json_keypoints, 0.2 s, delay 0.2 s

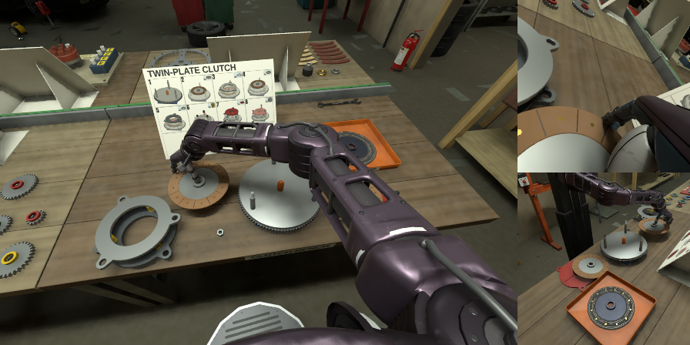R 562 111 914, -10 2 -99, 68 73 -6, 75, tips 13 -3 105, 20 85 106, 5 84 106, -9 36 47, -18 35 43. Base. Head -13 52. Camera 126 -18 1434, 60 -14 -79, -23 -97 0
{"arm": {"points": [573.5, 109.1, 1033.5, 529.0, 76.3, 916.8, 594.1, 146.0, 911.5], "thumb": [13.2, -3.3, 104.7], "index": [20.1, 85.1, 105.6], "middle": [5.2, 84.4, 105.5], "ring": [-8.8, 35.9, 46.8], "little": [-18.3, 34.7, 42.6]}, "base": [0.0, 0.0, 0.000], "head": [-0.231, 0.907]}

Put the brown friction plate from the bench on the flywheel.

{"arm": {"points": [569.5, 100.3, 1069.8, 531.6, 71.0, 952.6, 585.6, 130.8, 948.0], "thumb": [14.7, 20.8, 105.7], "index": [19.2, 73.0, 108.4], "middle": [5.1, 71.4, 105.5], "ring": [-9.1, 35.7, 46.6], "little": [-17.9, 34.7, 42.5]}, "base": [0.0, -0.1, 0.000]}
